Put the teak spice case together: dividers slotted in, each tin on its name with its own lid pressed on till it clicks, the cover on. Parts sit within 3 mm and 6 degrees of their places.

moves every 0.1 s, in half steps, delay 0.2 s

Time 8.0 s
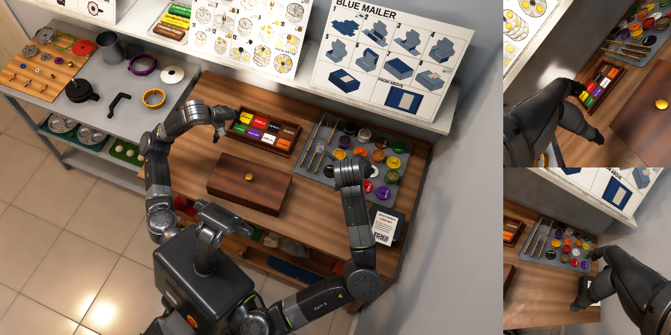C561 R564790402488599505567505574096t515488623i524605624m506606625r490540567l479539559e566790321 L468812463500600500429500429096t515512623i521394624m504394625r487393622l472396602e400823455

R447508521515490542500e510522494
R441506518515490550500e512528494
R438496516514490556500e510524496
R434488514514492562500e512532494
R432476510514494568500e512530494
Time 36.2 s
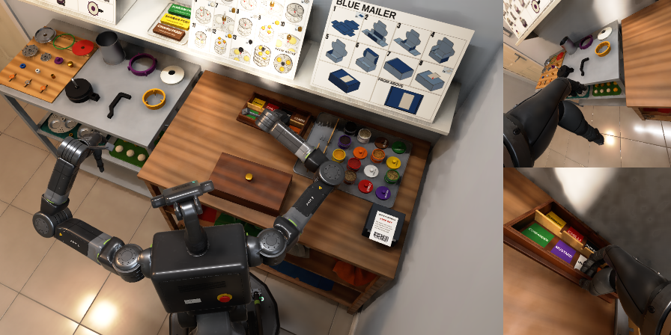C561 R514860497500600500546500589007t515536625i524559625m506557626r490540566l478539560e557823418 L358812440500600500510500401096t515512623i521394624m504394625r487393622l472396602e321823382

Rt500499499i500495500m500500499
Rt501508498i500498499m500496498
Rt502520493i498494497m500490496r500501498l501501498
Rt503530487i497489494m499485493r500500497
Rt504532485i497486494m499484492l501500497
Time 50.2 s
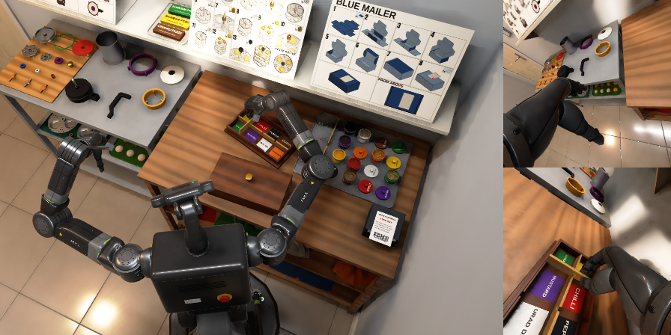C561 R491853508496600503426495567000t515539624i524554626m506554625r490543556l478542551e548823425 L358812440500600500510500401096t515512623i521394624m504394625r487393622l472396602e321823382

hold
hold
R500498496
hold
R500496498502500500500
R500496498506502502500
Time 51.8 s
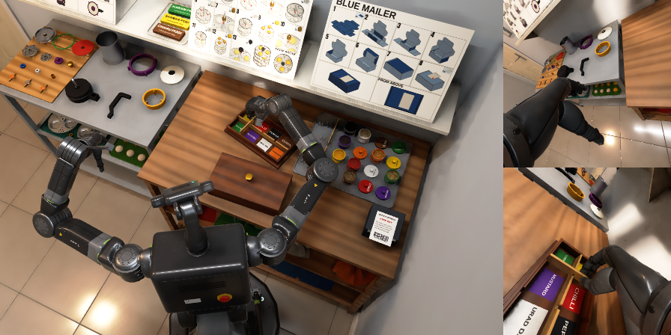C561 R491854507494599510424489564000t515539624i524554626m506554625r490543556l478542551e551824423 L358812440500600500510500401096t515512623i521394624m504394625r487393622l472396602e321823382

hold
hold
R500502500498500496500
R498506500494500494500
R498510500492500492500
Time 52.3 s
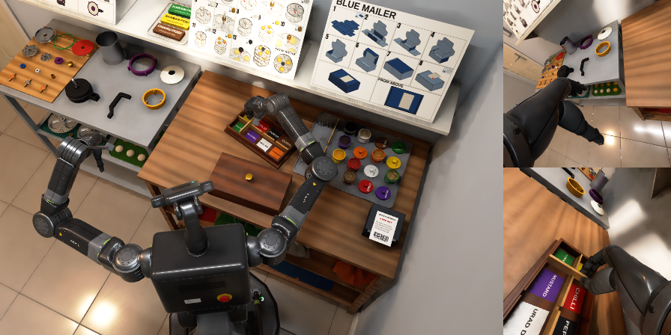C561 R491854507496600508425492566000t515539624i524554626m506554625r490543556l478542551e550823424 L358812440500600500510500401096t515512623i521394624m504394625r487393622l472396602e321823382

R498512500492500492500
R498520500494500494500
R500524500496500496500
R500518498
R500506500
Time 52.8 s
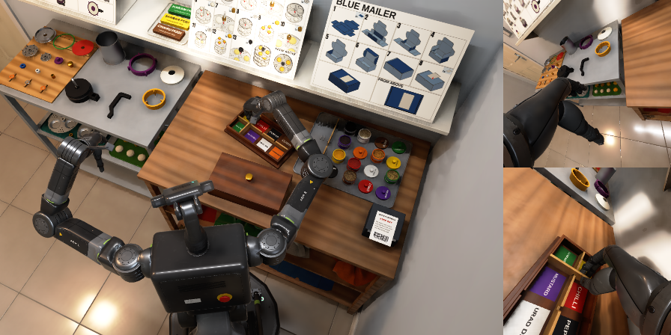C561 R491858508502600502425500566000t515539624i524553625m506554625r490543556l478542551e547823426 L358812440500600500510500401096t515512623i521394624m504394625r487393622l472396602e321823382

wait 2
R500500498t501507498i499496499m500496498
Rt500501500i500501500m500501500
R500498498t500499500
R500494498t500499500i500502500m500502500
R504478496t500499500i500502500m500502500
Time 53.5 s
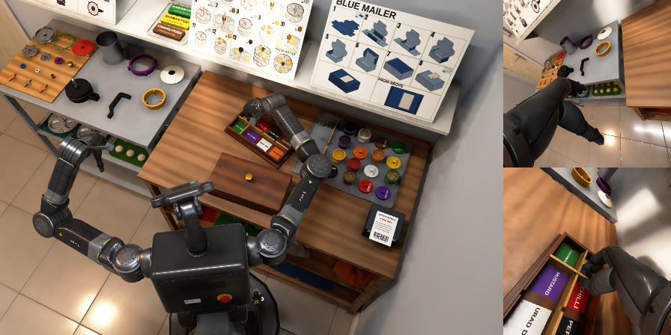C561 R491859508503600502425501566003t515537624i524554626m506555625r490543556l478542551e546823426 L358812440500600500510500401096t515512623i521394624m504394625r487393622l472396602e321823382

R510462492t500498500i500503500m500503500
R535458479500498500500t500496500i500506500m500505500r500499504l501498502
R559468464500494500500m500505500l500499503
R585480450500492502500r500498507l501498506
R596488445498488502500l500500504e570500446
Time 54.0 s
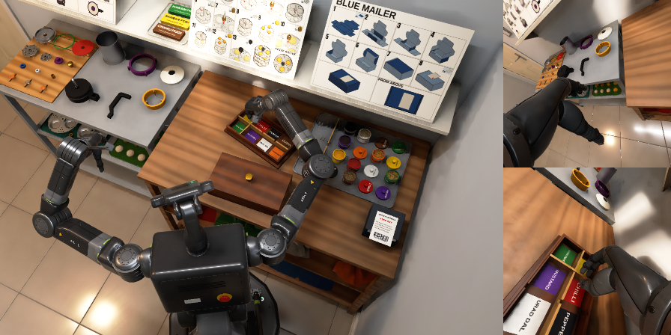C561 R496853504503600502424501565012t514533624i524560625m507560625r490542559l478540553e551821423 L357812440500600500510500401096t515512623i521394624m504394625r487393622l472396602e321823382

R600494443498488502500r500500504l500500502
R596494443498488502500r500500502l500500502
R596496441498488502500r500500502
R598498441498488500500
R598500441498488500500r500500502l501500501
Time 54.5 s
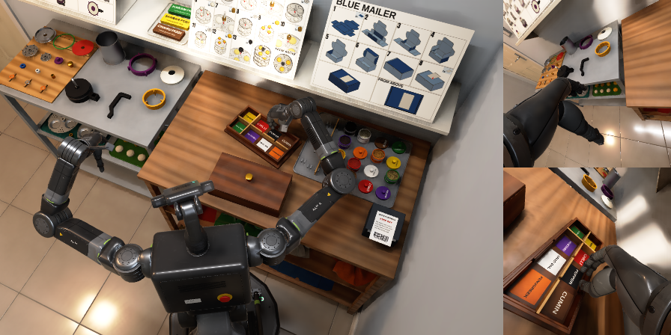C561 R520851490501600502418500557014t515532624i524561626m507561625r490541564l478540558e568822408 L358812440500600500510500401096t515512623i521394624m504394625r487393622l472396602e321823382

R598502441498488500500
R598504441498488502500
R598504443498488502500l500499501
R596506443498488500500
R592508445498490500500
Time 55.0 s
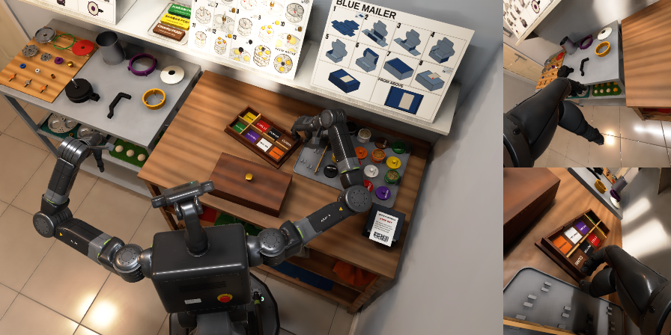C561 R544852476500600501413500549014t515532624i524561626m507561625r490541566l479540559e578823393 L358812440500600500510500401096t515512623i521394624m504394625r487393622l472396602e321823382

R575510454498492500500
R557510466498494500500
R528506483
R510500492
hold
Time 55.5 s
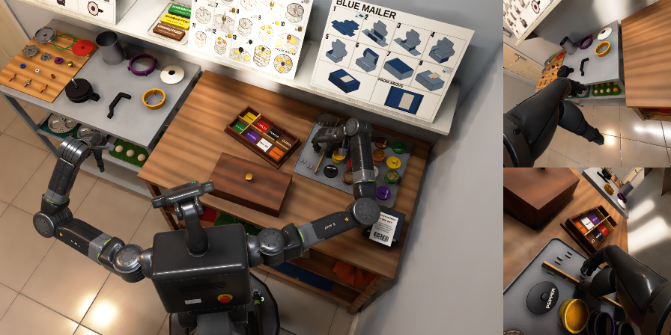C561 R561855466500600500410500543014t515532624i524561626m507561625r490541566l478539560e582823384 L358812440500600500510500401096t515512623i521394624m504394625r487393622l472396602e322823382

R498496498500500500500
hold
R498506498
R496518496
R496528496
R498528496
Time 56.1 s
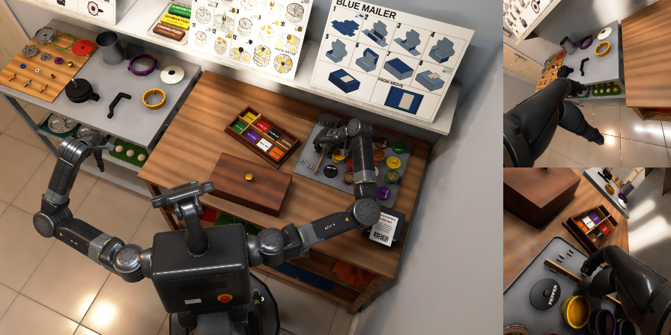C561 R561855466500600500410500543014t515532624i524561626m507561625r490541566l478539560e582823384 L358812440500600500510500401096t515512623i521394624m504394625r487393622l472396602e322823382

R498522498
R500510498
hold
R500498498
hold
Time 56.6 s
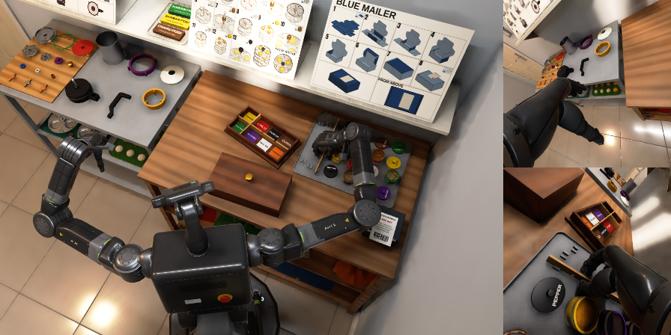C561 R560861465500600500410500543014t515532624i524561626m507561625r490541566l478539560e582824382 L358812440500600500510500401096t515512623i521394624m504394625r487393622l472396602e322823382

Rt500503500i500497500m500497500
Rt500505500i500494500m500495500
hold
Rt500505500i500494500m500495500
Rt500505500i500494500m500495500
Rt500505500m500495500
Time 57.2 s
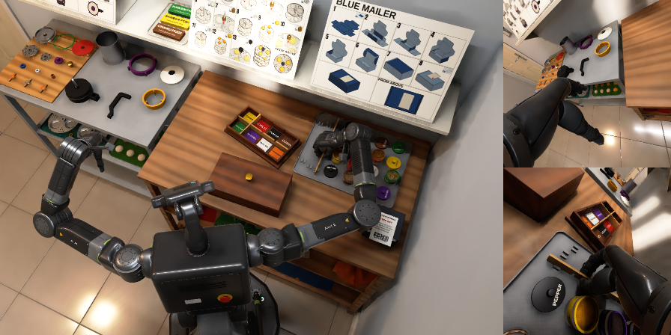C561 R561861465500600500410500543004t515537624i524556626m507556625r490541566l478539560e582824382 L358812440500600500510500401096t515512623i521394624m504394625r487393622l472396602e322823382

Rt501504499i499497499m500499500
Rt501510496i498495497m499497498r500500498l501501498
Rt502516493i498493496m499495496r500500497
Rt502517493i498492496m499493496l501500497
Rt502516494i498491497r500500497l501500497
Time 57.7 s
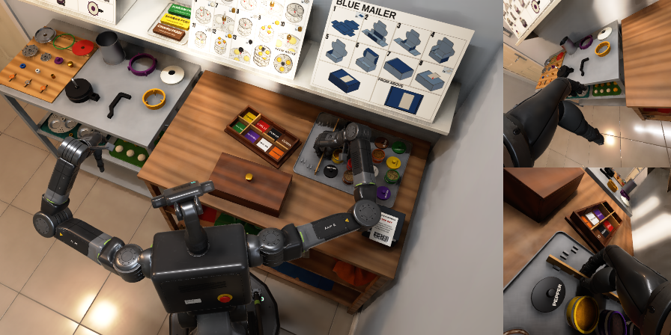C561 R561861465500600500410500543001t515538624i524554626m506554625r490541565l479540558e582824382 L358812440500600500510500401096t515512623i521394624m504394625r487393622l472396602e322823382

Rr500500497
Rl500500498
Rr500500497l500500498e500492500
R498496498
R498494498r500501497l500501498
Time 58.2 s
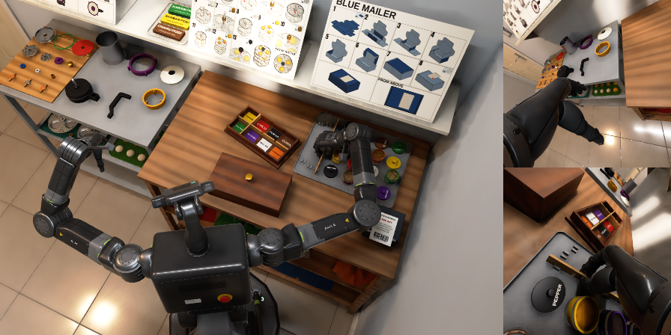C561 R560862465500600500410500543000t515539624i524554626m506554625r490540561l479539555e582824382 L358812440500600500510500401096t515512623i521394624m504394625r487393622l472396602e322823382

hold
hold
R496478500r500501498l500501498
R486460502
R460452509500504500500
R432460516500506502500r500501499
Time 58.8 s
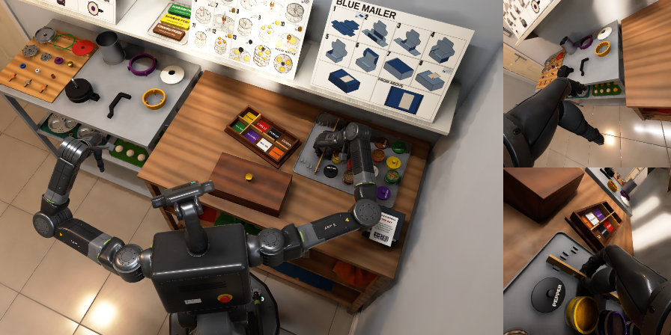C561 R560859465500600500410500543000t515539624i524553626m506554625r490542557l478541552e582823383 L358812440500600500510500401096t515512623i521394624m504394625r487393622l472396602e321823382

R409466523502510502500
R399470527502512502500
R395474529502512502500
R395478533502512504500
R395482535502512504500e475494547
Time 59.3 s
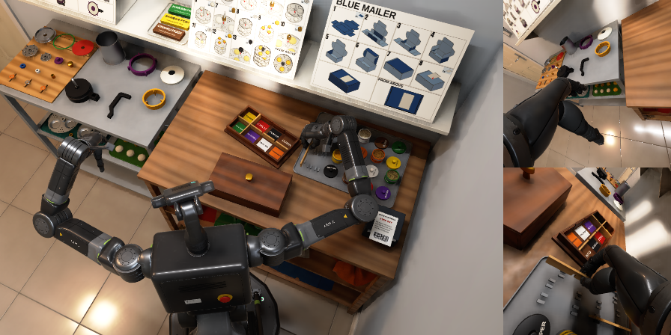C561 R544851470499600500412499548000t515539624i524553626m506554625r490543556l478541551e580823388 L358812440500600500510500401096t515512623i521394624m504394625r487393622l472396602e321823382

R397486539502514504500
R397488545504514502500
R403492549504512502500
R410498559504512502500
R426506566502512502500
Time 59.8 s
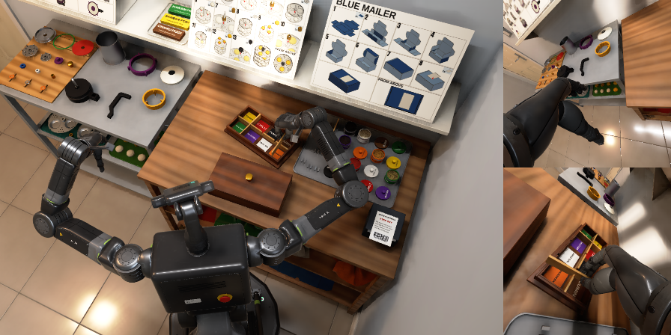C561 R516847482497600502419496558000t515539624i524553626m506554625r490543556l478541551e571822404 L358812440500600500510500401096t515512623i521394624m504394625r487393622l472396602e322823382

R454512563502510502500
R483514552502508502500
R499510530
hold
hold
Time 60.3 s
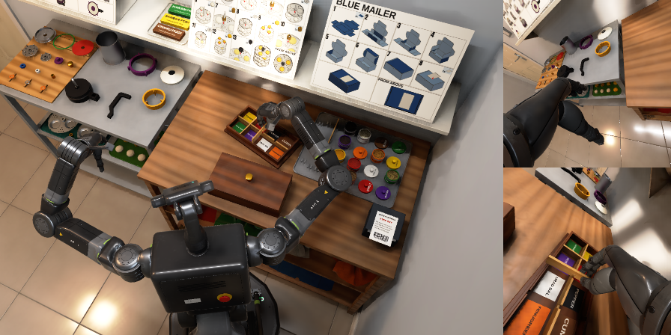C561 R503850497495600503424494565000t515539624i524553626m506554625r490543556l478541551e561823415 L358812440500600500510500401096t515512623i521394624m504394625r487393622l472396602e321823382

R502498496502500500500
R502498498t502515495i497490496
hold
hold
R500498498502502502500
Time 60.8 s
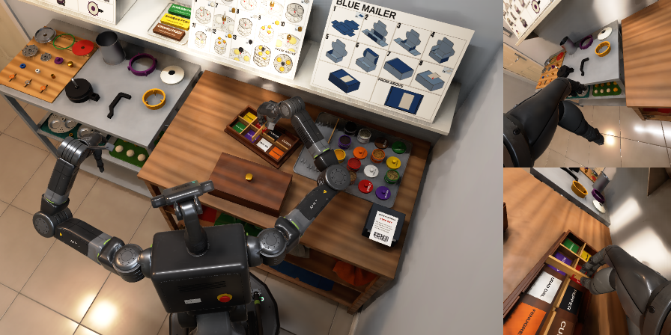C561 R503850497495600504424493565000t514539624i524553626m506554625r490543556l478541551e561823415 L358812440500600500510500401096t515512623i521394624m504394625r487393622l472396602e321823382

R500500496504504504500
R502506496504506506500
R504510496502506506500e510500490
R504510496e506500494
R502506496
